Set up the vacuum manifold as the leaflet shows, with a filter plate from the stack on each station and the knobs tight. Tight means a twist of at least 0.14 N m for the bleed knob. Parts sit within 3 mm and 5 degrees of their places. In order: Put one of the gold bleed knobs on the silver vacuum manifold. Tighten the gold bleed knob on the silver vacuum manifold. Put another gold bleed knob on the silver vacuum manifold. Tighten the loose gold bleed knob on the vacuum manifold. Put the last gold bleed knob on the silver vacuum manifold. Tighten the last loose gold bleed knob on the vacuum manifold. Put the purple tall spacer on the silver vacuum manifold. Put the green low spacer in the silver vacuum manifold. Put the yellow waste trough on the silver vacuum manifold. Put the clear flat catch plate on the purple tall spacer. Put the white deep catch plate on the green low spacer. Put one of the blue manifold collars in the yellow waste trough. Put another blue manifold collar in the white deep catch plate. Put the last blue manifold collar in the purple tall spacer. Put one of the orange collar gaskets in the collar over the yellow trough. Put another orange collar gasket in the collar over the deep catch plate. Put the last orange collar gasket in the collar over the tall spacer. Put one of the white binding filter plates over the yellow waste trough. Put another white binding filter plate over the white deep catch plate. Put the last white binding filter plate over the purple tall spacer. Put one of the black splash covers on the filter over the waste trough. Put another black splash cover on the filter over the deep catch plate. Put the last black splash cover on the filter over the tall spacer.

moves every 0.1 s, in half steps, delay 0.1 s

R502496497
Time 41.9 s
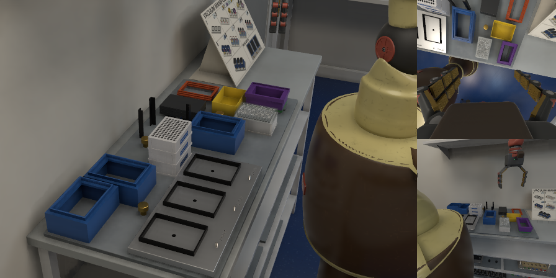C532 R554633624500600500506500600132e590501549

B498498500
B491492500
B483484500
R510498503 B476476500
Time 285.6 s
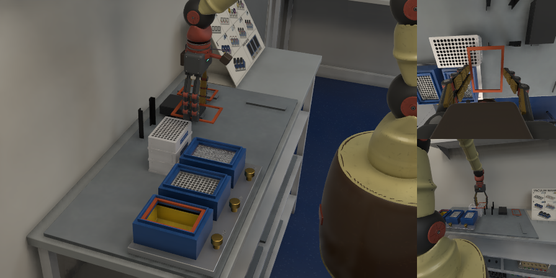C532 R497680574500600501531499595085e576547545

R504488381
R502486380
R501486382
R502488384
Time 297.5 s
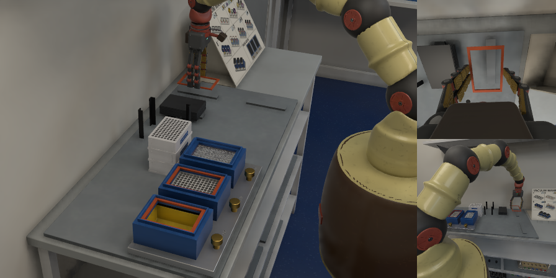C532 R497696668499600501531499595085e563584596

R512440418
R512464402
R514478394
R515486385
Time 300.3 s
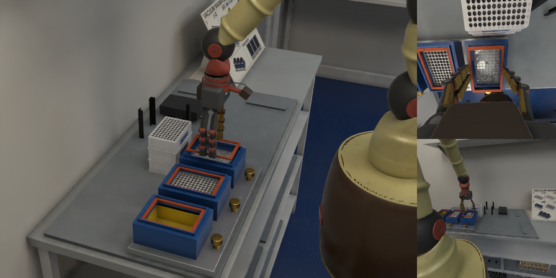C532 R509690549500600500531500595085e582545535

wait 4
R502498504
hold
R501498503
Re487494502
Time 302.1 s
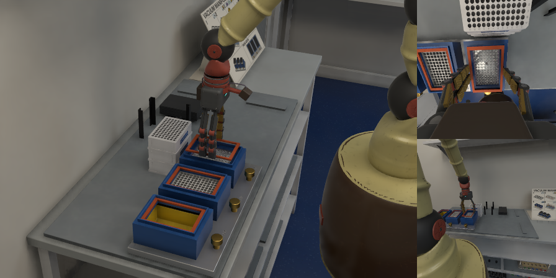C532 R509691550500600500531500595085e581545536

R504508500500500500509
hold
hold
R502496501
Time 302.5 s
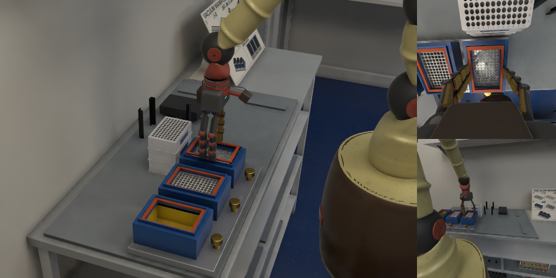C532 R509692550500600500531500595092e580546536

hold
hold
hold
R499488502500496500500
R495478504500488500508
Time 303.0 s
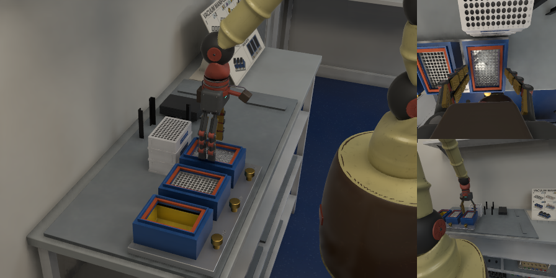C532 R509692550500600500530500595094e580546536

R488462509500478500500
R480454514500466500500
R468458518500452500500
R461474523500442500500
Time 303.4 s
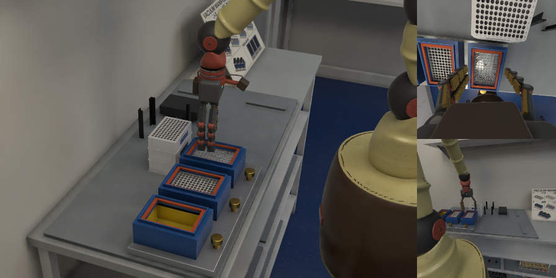C532 R505684552500600500507500600094e581544536

R451488527500430500500
R445494530500420500500
R442498531502414501500
R445496530501414503500
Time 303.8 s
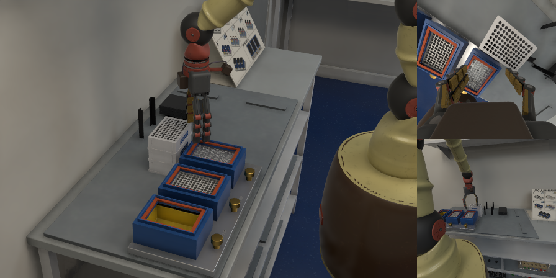C532 R494683558501600500455501589102e574548539

R448496529501416503500
R453496528499422502500
R458498524502434501500
R464496521502446501500
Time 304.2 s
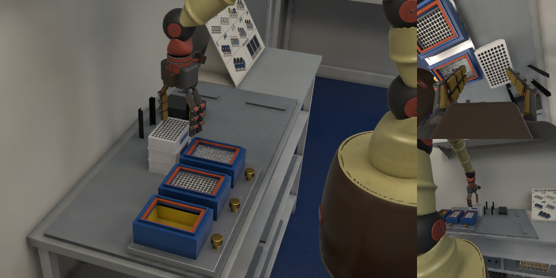C532 R484683564501600500415501553102e566552542

R474500512502458501500
R483502509499470502500
R492506505499484502500
R498506503501492503500
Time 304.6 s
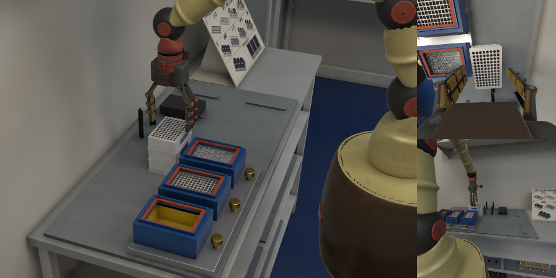C532 R480684566500600500405500532102e563554544

R502504501502498501500
hold
hold
hold
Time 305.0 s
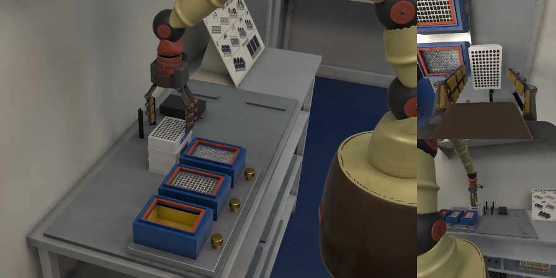C532 R480685566500600500405500531102e563555544

hold
R503508499
R504518498
R504524498
R503520499
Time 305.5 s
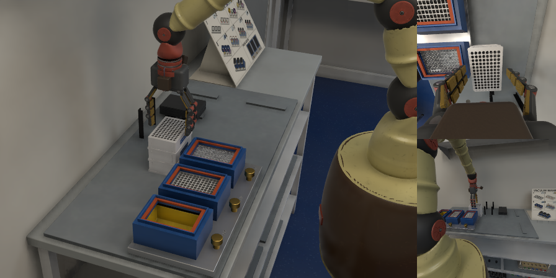C532 R480688566500600500405500531102e561556544

R503512499
R503506499
hold
hold
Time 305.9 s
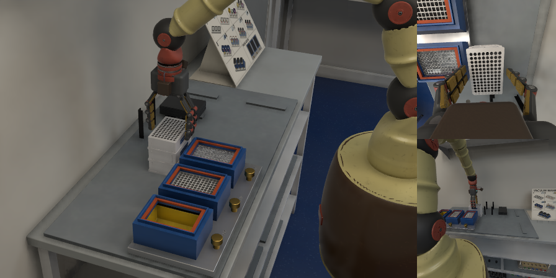C532 R480690566500600500405500531102e561557544

R502496501500500500473
hold
hold
hold
hold
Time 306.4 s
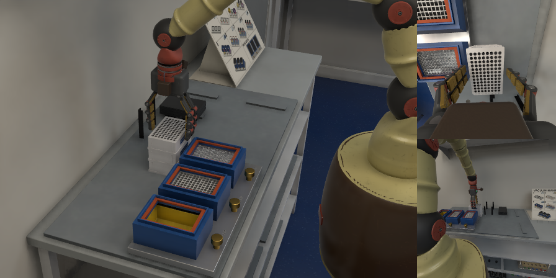C532 R480690566500600500405500531098e560557544

hold
hold
hold
hold
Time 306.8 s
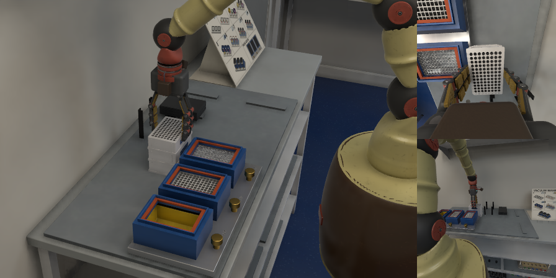C532 R480690566500600500405500531081e560557544

hold
R503496499
R503490499
R501480498
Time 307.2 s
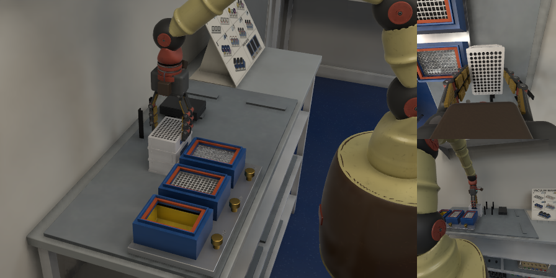C532 R480690566500600500405500531081e561557544

R501470498
R503468499
R504472500
R502478501
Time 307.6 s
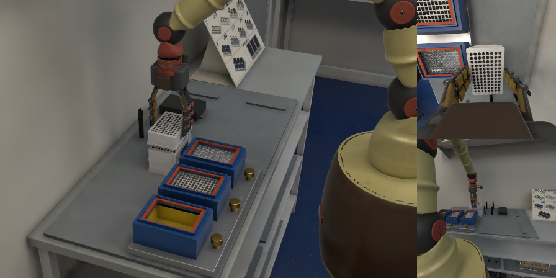C532 R480685566500600500405500531081e563555544

hold
R500494500
hold
hold
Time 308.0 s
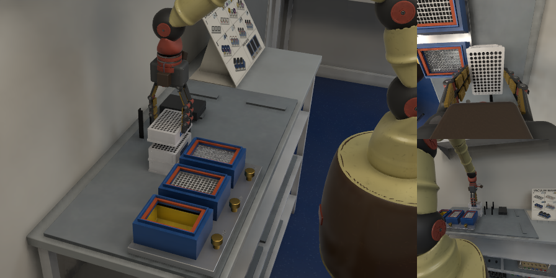C532 R480684566500600500405500531081e563554544

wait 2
R503494495500504500500
R504492486500508500500
R505492473500516500500
R506494459500522500500
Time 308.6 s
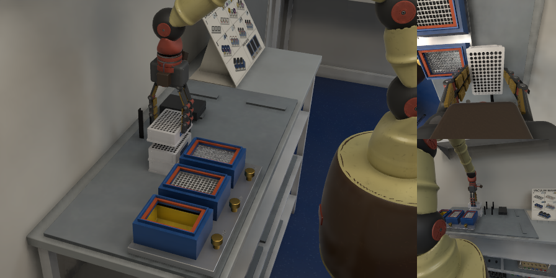C532 R480683564500600500406500534081e564554542

R508496444500530500500
R510496429499538502500
R512498414499546502500
R514498403498552499500
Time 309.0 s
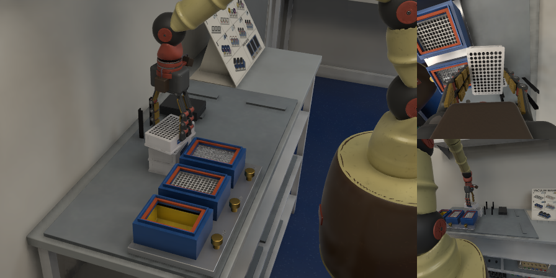C532 R481683552499600501417499555081e566552536

R514496394498558499500
R512494391498560499500
R512492391497560501500
R512492391497560501500
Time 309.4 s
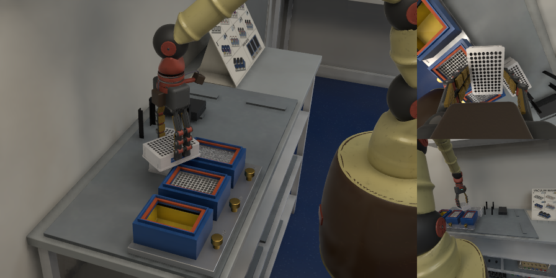C532 R483683530500600501446500584081e567550527

R514490392497562501500
R518494392498562499500
R517496394498560499500
R515498397498556499500
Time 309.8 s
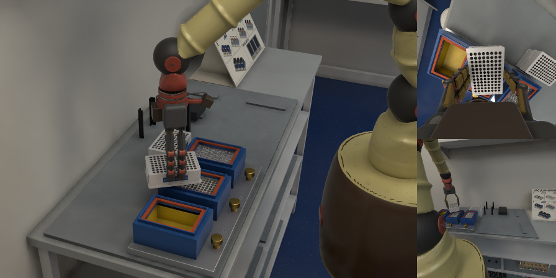C532 R485682507500600501486499599081e569549518

R510496408497550501500
R508494423497542501500
R505494440497534501500
R505496456497526501500
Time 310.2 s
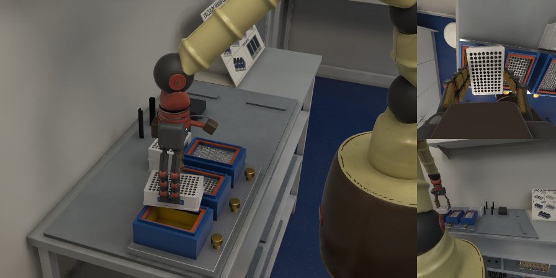C532 R486682489500600500519500598081e569550511

R504502470497518501500
R504508481500512500500
R502512492500506500500
R503510499
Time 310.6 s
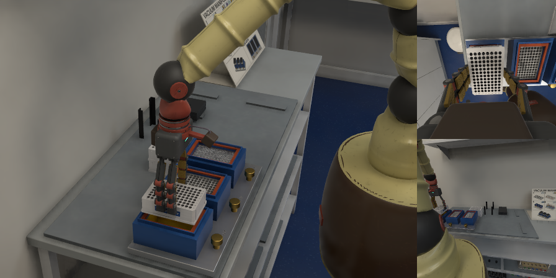C532 R486684483500600500531500595081e568551508

hold
hold
hold
hold
